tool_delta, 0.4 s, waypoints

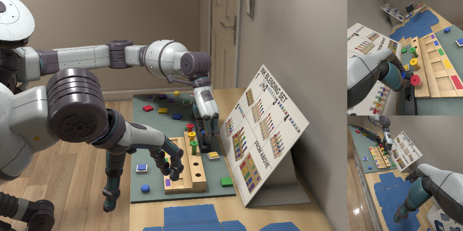R -76 472 596, 0 100 0, 74 0 68, 119, tips 21 -14 152, 30 130 154, 6 130 155. L 90 703 1145, 1 100 -2, -38 2 92, 3, tips 21 -40 153, 24 -73 155, 8 -54 93. Base. Camera 763, -1 48 88, 100 3 0

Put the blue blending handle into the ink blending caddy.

R500500500t500500500i500500500 L500500496500500500497t501488497i502511497m500500493 B500500500
